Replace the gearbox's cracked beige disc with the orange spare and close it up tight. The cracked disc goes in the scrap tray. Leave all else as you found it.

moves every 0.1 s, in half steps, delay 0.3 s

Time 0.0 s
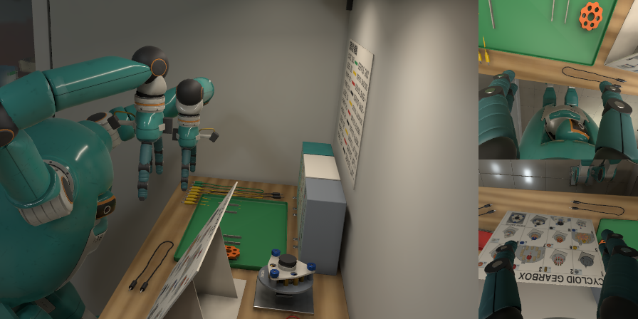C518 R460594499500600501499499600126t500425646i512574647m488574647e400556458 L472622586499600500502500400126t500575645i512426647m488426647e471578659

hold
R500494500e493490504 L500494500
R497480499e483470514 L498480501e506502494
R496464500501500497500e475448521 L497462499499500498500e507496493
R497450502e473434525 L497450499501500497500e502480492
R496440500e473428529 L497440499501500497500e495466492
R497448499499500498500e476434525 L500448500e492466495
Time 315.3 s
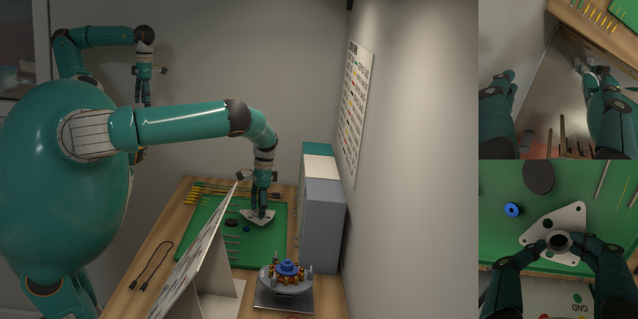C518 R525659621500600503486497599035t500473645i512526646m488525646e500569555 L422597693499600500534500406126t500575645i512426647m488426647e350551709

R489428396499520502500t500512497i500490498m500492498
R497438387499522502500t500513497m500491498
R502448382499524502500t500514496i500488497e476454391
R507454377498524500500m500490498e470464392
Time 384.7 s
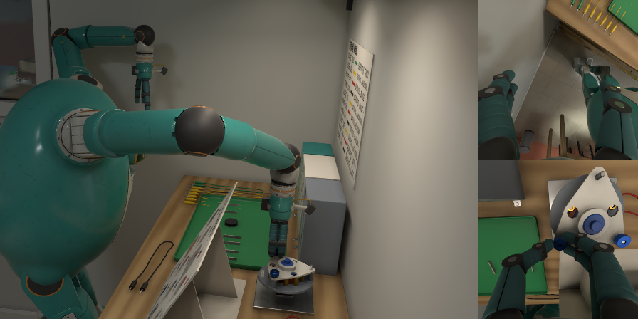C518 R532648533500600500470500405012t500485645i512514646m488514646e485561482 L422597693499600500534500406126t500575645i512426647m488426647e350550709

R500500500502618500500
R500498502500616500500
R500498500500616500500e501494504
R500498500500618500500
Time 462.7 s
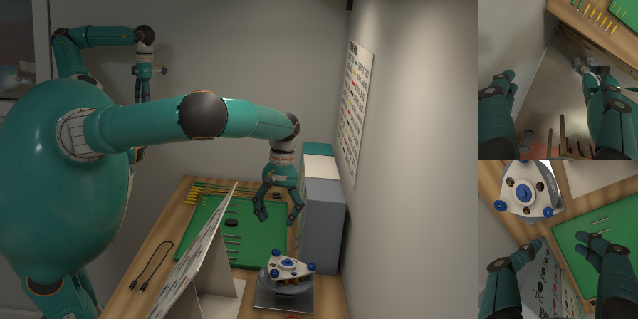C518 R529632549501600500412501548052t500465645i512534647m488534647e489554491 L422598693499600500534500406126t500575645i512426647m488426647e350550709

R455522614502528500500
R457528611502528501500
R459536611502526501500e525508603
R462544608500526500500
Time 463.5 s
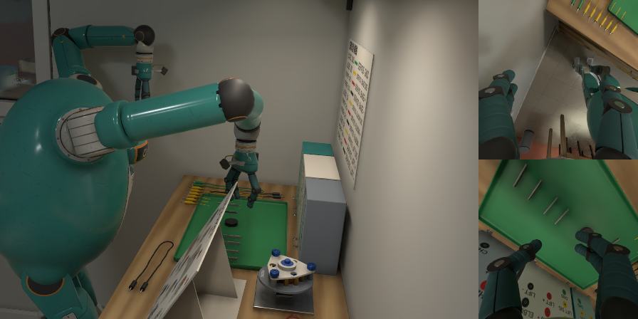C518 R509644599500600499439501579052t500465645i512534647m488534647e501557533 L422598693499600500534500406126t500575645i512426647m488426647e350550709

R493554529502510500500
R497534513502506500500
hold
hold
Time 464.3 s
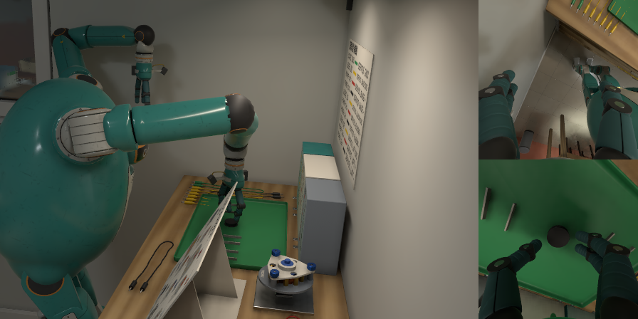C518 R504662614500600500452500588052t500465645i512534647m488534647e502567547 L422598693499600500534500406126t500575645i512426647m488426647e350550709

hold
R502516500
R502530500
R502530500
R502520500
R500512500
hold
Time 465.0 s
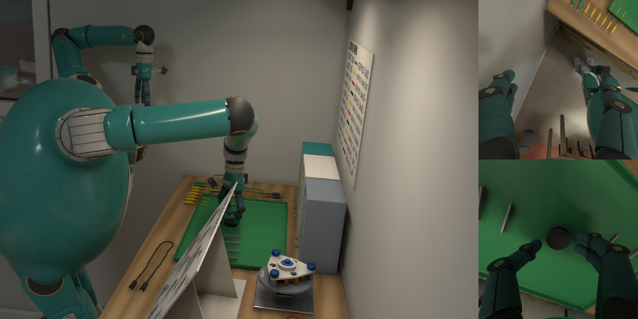C518 R504666614500600500452500588052t500465645i512534647m488534647e502570548 L422598693499600500534500406126t500575645i512426647m488426647e350550709

hold
hold
Rt500504500i500496500m500495500
Rt500505500i500495500
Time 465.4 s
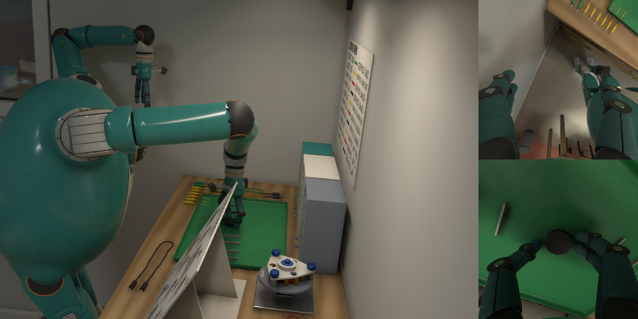C518 R504668614500600500452500588051t500465645i512534647m488534647e502571548 L422598693499600500534500406126t500575645i512426647m488426647e350550709

Ri500495500m500495500
Rt500505500i500495500m500494500
Rt500505500i500495500m500494500
Rt500505500i500495500m500494500
Rt500505500i500495500m500494500
Rt500501500i500499500m500499500
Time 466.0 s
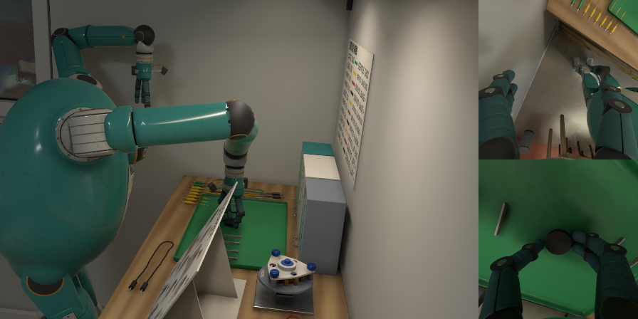C518 R504668614500600500452500588040t500471645i512529647m488529647e502571548 L422598693499600500534500406126t500575645i512426647m488426647e350550709

Rt500509497i500493498m500493498
Rt500517494i500487496m500487496
R500498500t500522491i500483494m500483494
R500476498500502498500t500521492i500484495
R502450493500508500500i500483495m500483495
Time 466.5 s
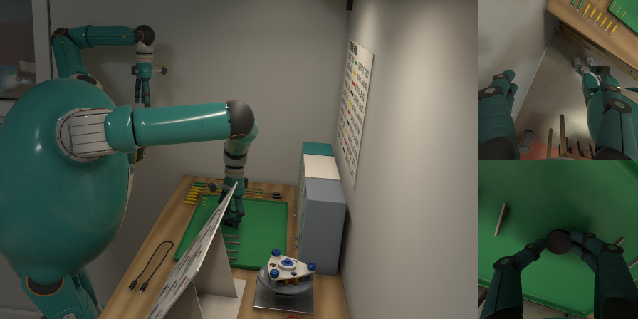C518 R504668614500600500452500588034t500474645i512526647m488526647e502571548 L422598693499600500534500406126t500575645i512426647m488426647e350550709

R511436477500516500500
R520436454500522500500
R528440429500530500500t500520493i500484495
R537448407500534500500e493456411
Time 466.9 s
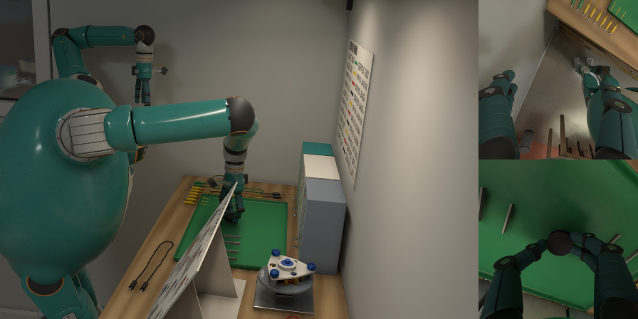C518 R505661613500600500455500590031t500476644i512524646m488524646e502565545 L422598693499600500534500406126t500575645i512426647m488426647e350550709

R540458394500536502500e487462402
R542468391500536502500
R543474389498536500500
R543480387498536500500
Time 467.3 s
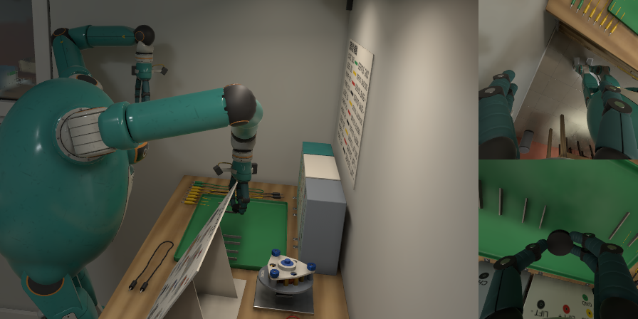C518 R512648596501600500477500597031t500476645i512524646m488524646e500556525 L422598693499600500534500406126t500575645i512426647m488426647e350550709

R542484385500536500500
R540488385500536500500
R540490385500536500500
R542492385498536500500
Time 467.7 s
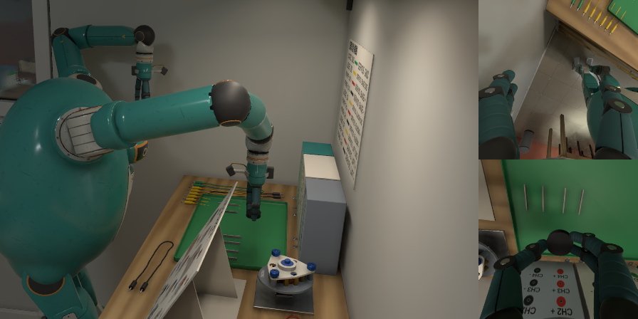C518 R521643571500600500504500600031t500476645i512524646m488524646e495554504 L422598693499600500534500406126t500575645i512426647m488426647e350550709

R540496383498536500500e466500442
R538500384500536500500
R532502394500534500500
R525502408500528500500
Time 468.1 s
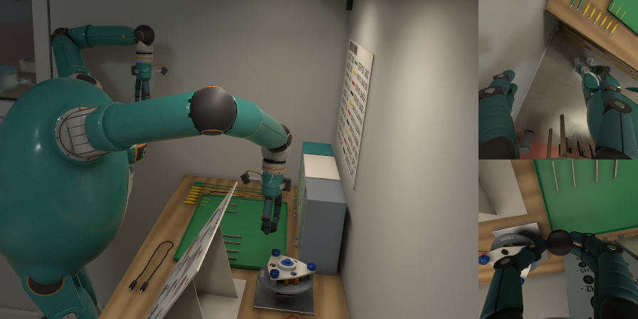C518 R531641546500600500531500595031t500476645i512524646m488524646e487554489 L422598693499600500534500406126t500575645i512426647m488426647e350550709

R515506433500520500500
R506508455498514500500
R501506479
hold
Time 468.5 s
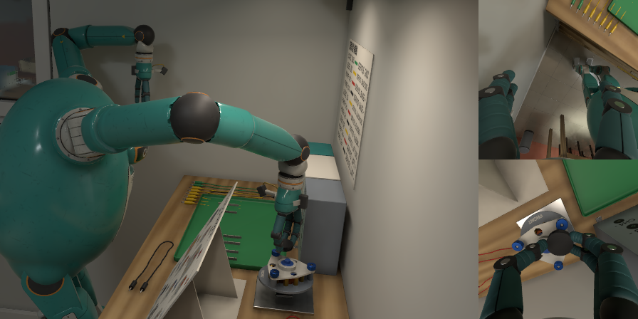C518 R537641524500600501553499585031t500476645i512524646m488524646e481556480 L422597693499600500534500406126t500575645i512426647m488426647e350550709

hold
hold
hold
hold
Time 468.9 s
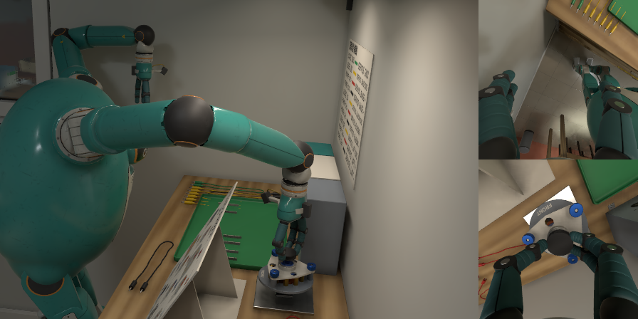C518 R537642520500600500556500583031t500476645i512524646m488524646e480556479 L422598693499600500534500406126t500575645i512426647m488426647e350550709

hold
R503508497t500528488i500478492m500478492
R506516492500498500500t500529487i500477492m500476492
R505520495i500476491m500476491
R502518500502498500500
R500518500
R500522498
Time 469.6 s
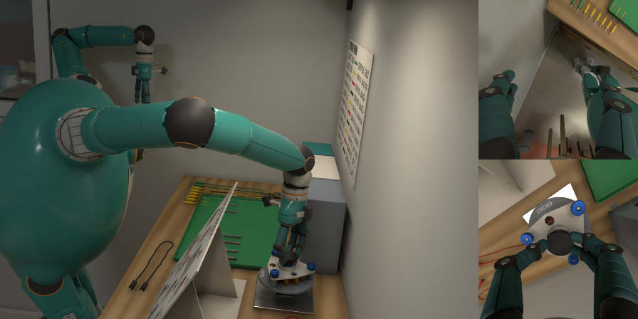C518 R538645519500600500555500583029t500477644i512523646m488523646e481557479 L422598693499600500534500406126t500575645i512426647m488426647e350550709

R502524500
R501524498t500529487
R500524498
hold
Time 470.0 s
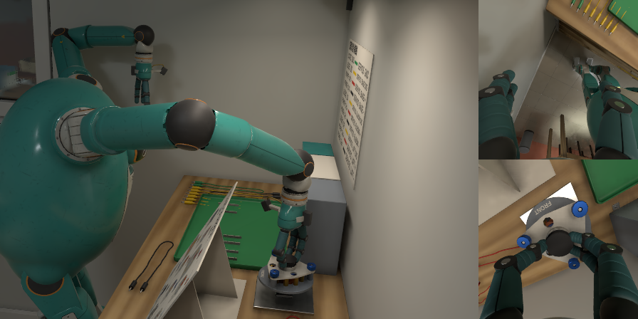C518 R538647519501600501555499584029t500476644i512522645m488522645e481558479 L422598693499600500534500406126t500575645i512426647m488426647e350550709

hold
hold
hold
R500516498
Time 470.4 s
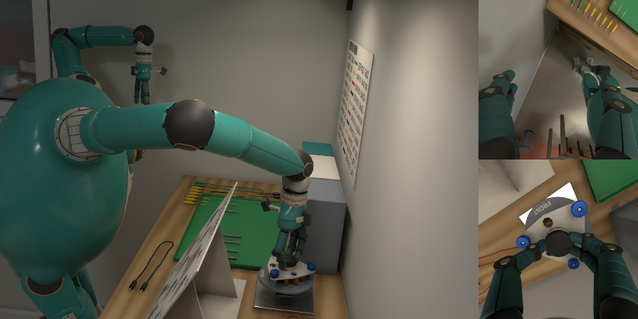C518 R538647519501600501555499584029t500476644i512522645m488522645e481558479 L421598693499600500534500406126t500575645i512426647m488426647e350550709

R500506498
R500500498
R500494498498500500500
R500492498
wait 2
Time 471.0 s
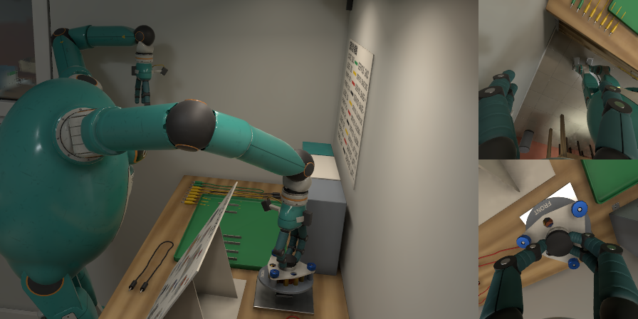C518 R538647519500600501555499584029t500477644i512523645m488522645e481558479 L422598693499600500534500406126t500575645i512426647m488426647e350550709

hold
hold
hold
R502496500t500515495i500488497m500488497
